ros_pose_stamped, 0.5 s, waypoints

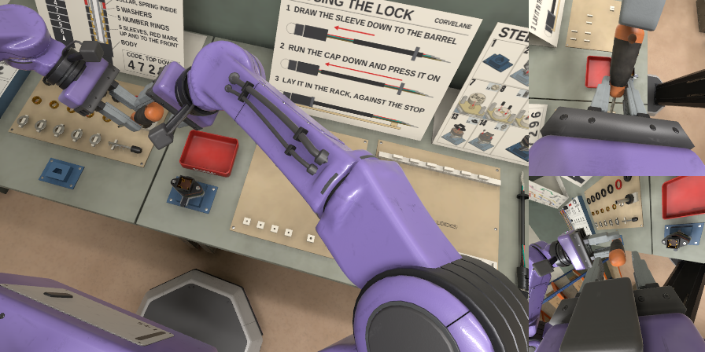R 449 62 298, 0 71 -71, 0 -71 -71, 52. L 450 131 231, 0 -66 -75, -100 0 0, 27. Base. Camera 218 -217 787, 34 13 -93, 34 -94 0
right_pose: {position: {x: 0.4492, y: 0.0623, z: 0.2978}, orientation: {x: -0.924, y: 0.002, z: 0.001, w: 0.382}}
right_gripper: {position: 0.0520}
left_pose: {position: {x: 0.4502, y: 0.1308, z: 0.2309}, orientation: {x: 0.659, y: -0.663, z: 0.251, w: 0.251}}
left_gripper: {position: 0.0267}
base: {forward: 0.0000, left: 0.0000, turn_left: 0.000}

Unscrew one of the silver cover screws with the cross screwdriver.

right_pose: {position: {x: 0.4489, y: 0.1026, z: 0.2589}, orientation: {x: -0.925, y: 0.000, z: -0.002, w: 0.380}}
left_pose: {position: {x: 0.4505, y: 0.1314, z: 0.2311}, orientation: {x: 0.659, y: -0.663, z: 0.252, w: 0.252}}
left_gripper: {position: 0.0003}
base: {forward: 0.0001, left: 0.0000, turn_left: 0.000}
